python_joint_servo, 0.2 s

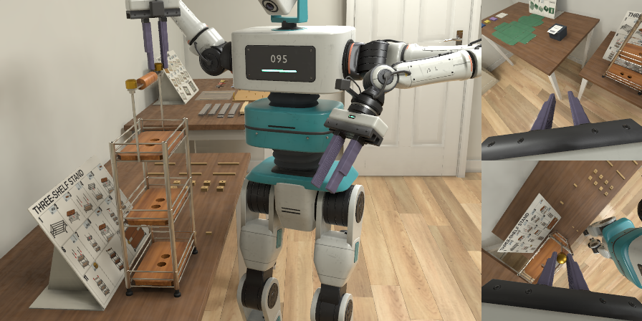R joints -6 139 37 106 -36 95 -13, 336 -263 545, 0 0 -100, -78 63 0, 24. L joints 116 77 -118 133 70 -49 36, 472 233 325, 57 -29 -77, -46 -89 0, 32. Torso joints 400. Base. Camera 1500 557 729, -85 -43 -31, -44 90 -4
right.servo_j([-0.113, 2.424, 0.638, 1.845, -0.636, 1.653, -0.233])
right.gripper.move(0.024)
left.servo_j([2.017, 1.342, -2.059, 2.313, 1.214, -0.862, 0.636])
left.gripper.move(0.032)
torso.move(0.400)
base.move(0.000, 0.000, 0.000)

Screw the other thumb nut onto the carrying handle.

right.servo_j([-0.092, 2.445, 0.604, 1.846, -0.618, 1.637, -0.124])
right.gripper.move(0.021)
